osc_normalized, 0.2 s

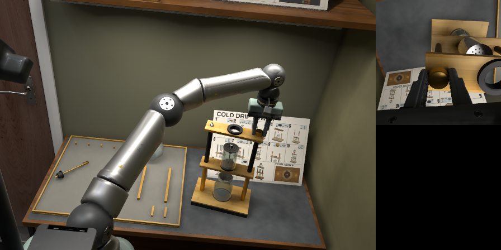R 487 -483 1157, 0 0 -100, 7 100 0, 28. Base. Camera -553 -210 1910, 81 -2 -59, 4 -100 8

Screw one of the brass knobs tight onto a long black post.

[0.000, -0.003, -0.001, 0.001, 0.000, -0.576, 0.63, 0.000, 0.000, 0.000]
